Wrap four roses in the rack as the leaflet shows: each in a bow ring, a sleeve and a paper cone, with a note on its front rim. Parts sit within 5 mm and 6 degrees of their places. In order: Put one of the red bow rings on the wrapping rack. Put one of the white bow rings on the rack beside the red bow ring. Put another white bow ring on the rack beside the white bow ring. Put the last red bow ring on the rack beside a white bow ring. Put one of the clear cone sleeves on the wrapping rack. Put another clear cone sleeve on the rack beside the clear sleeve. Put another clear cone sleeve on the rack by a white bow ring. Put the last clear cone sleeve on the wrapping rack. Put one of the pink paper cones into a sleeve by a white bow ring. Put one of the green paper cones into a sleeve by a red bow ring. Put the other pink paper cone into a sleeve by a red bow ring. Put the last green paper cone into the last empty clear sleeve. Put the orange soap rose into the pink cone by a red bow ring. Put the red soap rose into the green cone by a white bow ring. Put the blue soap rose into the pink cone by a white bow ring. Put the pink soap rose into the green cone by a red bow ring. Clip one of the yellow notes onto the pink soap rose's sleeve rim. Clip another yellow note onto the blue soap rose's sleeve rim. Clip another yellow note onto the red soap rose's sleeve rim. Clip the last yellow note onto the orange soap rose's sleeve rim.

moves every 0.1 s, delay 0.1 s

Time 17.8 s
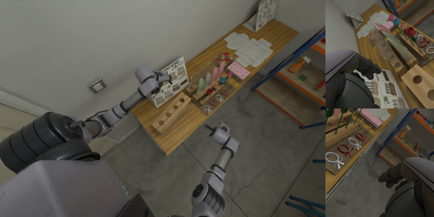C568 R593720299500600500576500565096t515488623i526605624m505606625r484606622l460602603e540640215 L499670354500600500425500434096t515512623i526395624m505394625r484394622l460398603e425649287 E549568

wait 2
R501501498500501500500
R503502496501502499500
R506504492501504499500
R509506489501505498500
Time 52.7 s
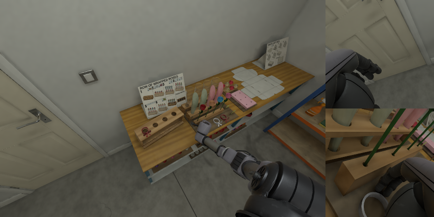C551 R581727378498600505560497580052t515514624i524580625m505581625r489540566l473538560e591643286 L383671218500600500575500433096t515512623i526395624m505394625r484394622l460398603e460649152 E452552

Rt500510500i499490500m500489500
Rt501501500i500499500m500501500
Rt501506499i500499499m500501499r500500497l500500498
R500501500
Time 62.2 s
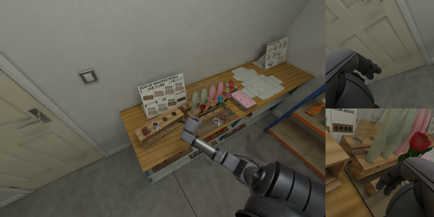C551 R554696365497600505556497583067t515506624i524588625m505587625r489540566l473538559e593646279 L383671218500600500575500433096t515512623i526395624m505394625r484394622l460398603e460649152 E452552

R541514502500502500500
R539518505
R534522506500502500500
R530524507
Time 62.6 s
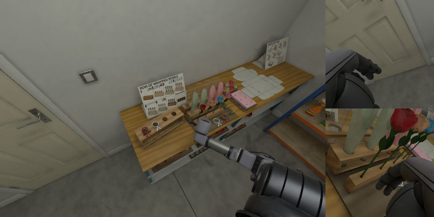C551 R571703367497600505558497582067t515506624i524588625m505587625r489540566l473538559e608637281 L384671218500600500575500433096t515512623i526395624m505394625r484394622l460398603e460649152 E452552

R525523507500501499500
R521520507500501499500
R514515505
R511511504
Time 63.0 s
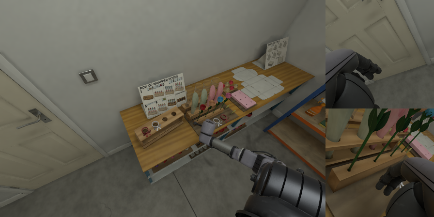C551 R582712370498600505559497580067t515506624i524588625m505587625r489540566l473538559e609635282 L383671218500600500575500433096t515512623i526395624m505394625r484394622l460398603e460649152 E452552

R506506502
R502503501
hold
R500500500
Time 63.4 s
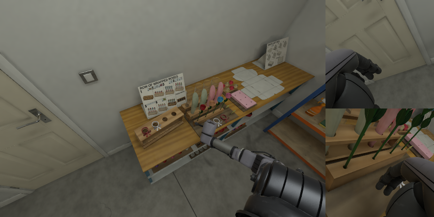C551 R584715371498600505559497580067t515506624i524588625m505587625r489540566l473538559e608636282 L383671218500600500575500433096t515512623i526395624m505394625r484394622l460398603e460649152 E452552

hold
B499497500
B495486500
R501499501500501500500 B489472500
B485459500
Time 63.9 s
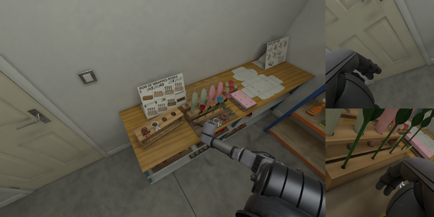C552 R581717368498600505560497580067t515506624i524588625m505587625r489540566l473538559e605638278 L380672217500600500574500433096t515512623i526395624m505394625r484394622l460398603e455651150 E452552

B481450500
B480446500
B480447499
B483454499
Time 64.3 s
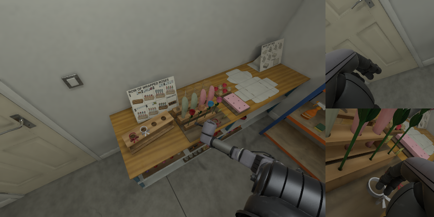C552 R585715373498600505560497580067t515506624i524588625m505587625r489540566l473538559e606637283 L384671221500600500574500433096t515512623i526395624m505394625r484394622l460398603e457649153 E452552

B486464500
B492478500
B497491500
hold
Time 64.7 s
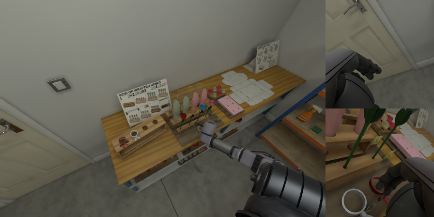C552 R582714370498600505561497580067t515506624i524588625m505587625r489540566l473538559e605635280 L381670218500600500574500433096t515512623i526395624m505394625r484394622l460398603e456648151 E452552

hold
hold
hold
hold
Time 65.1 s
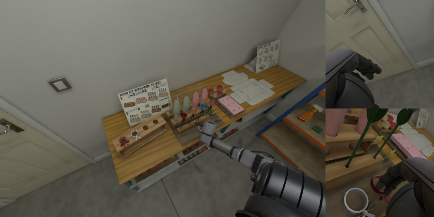C552 R581714369498600505561497579067t515506624i524588625m505587625r489540566l473538559e605636280 L380670217500600500574500433096t515512623i526395624m505394625r484394622l460398603e456648151 E452552

hold
R499503503
R499505506
R498509509
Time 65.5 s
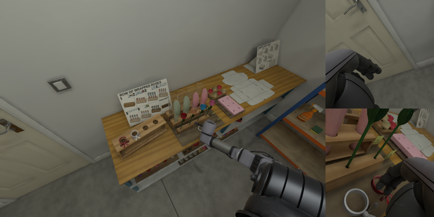C552 R581715370498600505561497579067t515506624i524588625m505587625r489540566l473538559e604636281 L380670217500600500574500433096t515512623i526395624m505394625r484394622l460398603e456648151 E452552

R498512512
R498514514
R498513514
R498512511
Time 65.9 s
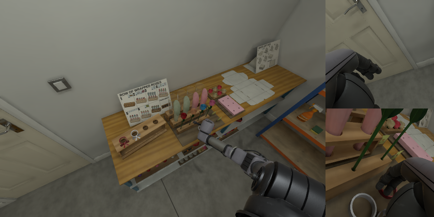C552 R580720375498600505561497579067t515506624i524588625m505587625r489540566l473538559e597639283 L380670217500600500574500433096t515512623i526395624m505394625r484394622l460398603e456648151 E452552

R499512507
R499511503
R500509501
R500508500
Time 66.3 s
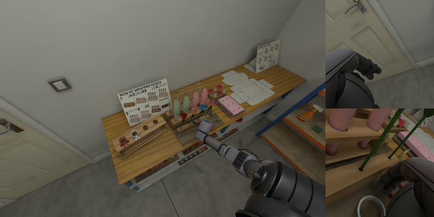C552 R580725378498600505561497580067t515506624i524588625m505587625r489540566l473538559e590642286 L380670217500600500574500433096t515512623i526395624m505394625r484394622l460398603e456648151 E452552

R500506500
R500504500
hold
hold
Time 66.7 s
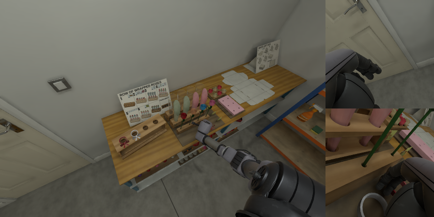C552 R580727378498600505561497579067t515506624i524588625m505587625r489540566l473538559e588643286 L380670217500600500574500433096t515512623i526395624m505394625r484394622l460398603e456648151 E452552

hold
Rt500504500i500496500m500496500
Rt500508500i499493500m500493500
Rt500510500i499490500m500490500
Rt500511500i499490500m500490500
Rt500511500i499490500m500490500
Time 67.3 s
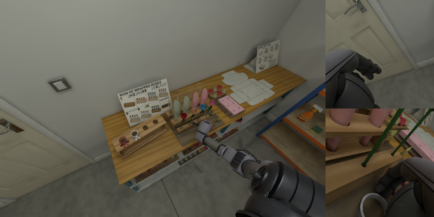C552 R580727378498600505561497579049t515514624i523579625m505579625r489540566l473538559e588643286 L380670217500600500574500433096t515512623i526395624m505394625r484394622l460398603e456648151 E452552

Rt501499500i500499500m500499500
Rt501503499i500499499m500499499r500500499
R500500500t501507499i500498499m500498499r500500497l500500497
hold
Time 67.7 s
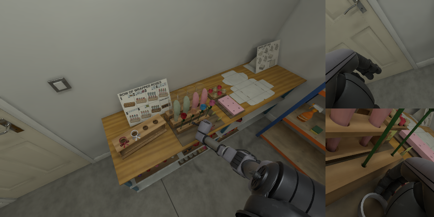C552 R580727378498600505561497579047t515514624i523577625m505576626r489540566l473538559e588643286 L380670217500600500574500433096t515512623i526395624m505394625r484394622l460398603e456648151 E452552

Rt500508499i500496500m500496499r500500497
Ri500495500r500500497l500500498
Rr500500497l500500498
Rr500500497l500500498
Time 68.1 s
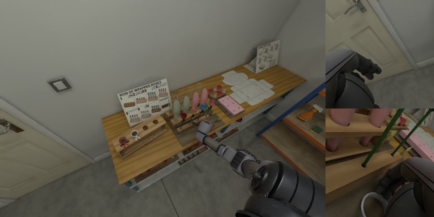C552 R580727378498600505561497579046t514516624i523577625m505576625r489540562l473538556e588643286 L380670217500600500574500433096t515512623i526395624m505394625r484394622l460398603e456648151 E452552

hold
Rr500501498l500501498
hold
hold
R500495500r500501499l500501499
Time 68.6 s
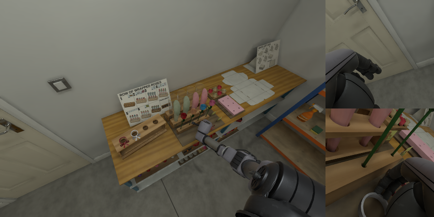C552 R580727378498600505561497579046t514515624i523577625m505576625r488541558l473539553e588643286 L380670217500600500574500433096t515512623i526395624m505394625r484394622l460398603e456648151 E452552

R500490499
R500485498
R496483495
R488481490
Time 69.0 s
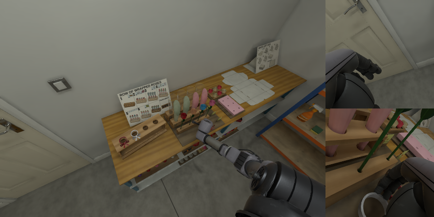C552 R579722378498600506561497579046t514515624i523577625m505576625r488542557l472539552e592641285 L380670217500600500574500433096t515512623i526395624m505394625r484394622l460398603e456648151 E452552

R479481485500499500500
R473482481
R468482479
R466483479499499500500
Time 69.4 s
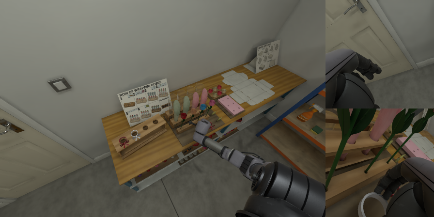C552 R568713370498600506560496580046t514515624i523577625m505576625r488542557l472539552e596642280 L380670217500600500574500433096t515512623i526395624m505394625r484394622l460398603e456648151 E452552

R465483479
R467483479
R467482479500499501500
R467482479
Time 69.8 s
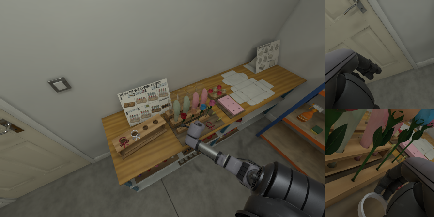C552 R556706362498600505559497580046t514515624i523577625m505576625r488542557l472539552e592645275 L380670217500600500574500433096t515512623i526395624m505394625r484394622l460398603e456648151 E452552

R466482478500499500500
R464483480499499500500
R463485484499498500500
R459486490
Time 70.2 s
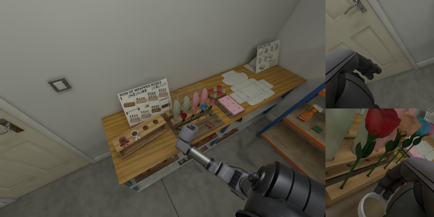C552 R541698353498600505558497581046t514515624i523577625m505576625r488542557l472539552e582650268 L380670217500600500574500433096t515512623i526395624m505394625r484394622l460398603e456648152 E452552

R456488494500499500500
R455491499500498500500
R455494503
R455495508500498500500
